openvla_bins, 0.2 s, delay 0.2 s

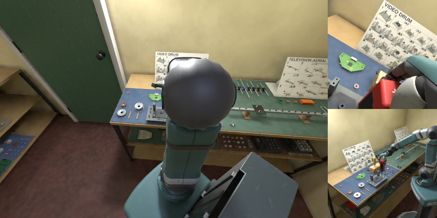R 22 -70 760, -17 64 75, 22 -72 66, 37, tips 2 20 122, 21 67 125, 6 75 125. Base. Head -43 49. Camera 735, 0 -66 -75

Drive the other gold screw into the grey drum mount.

128 125 126 125 124 104 59 130 128 128 128 127 128 128 127 128 128 128 128 128 128
